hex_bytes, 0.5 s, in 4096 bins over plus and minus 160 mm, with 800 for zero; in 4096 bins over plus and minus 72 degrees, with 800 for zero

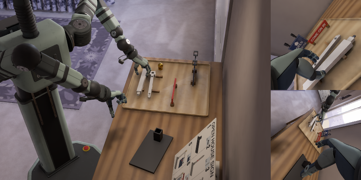R -126 984 1040, 30 94 -15, 45 0 89, 81, tips 13 -11 103, 20 89 104, 5 89 105, -9 34 56. L -20 1108 1441, 0 100 0, -98 0 20, 38, tips 13 -14 104, 20 -65 105, 5 -64 105, -9 -34 56. Base. Camera 1918, -3 65 76, 100 5 0

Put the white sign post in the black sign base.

8008008008008008000008008008008008008008008008008008008007F67FA996800800800A688007C57FE7FA8407FF80083D806800800800800800800
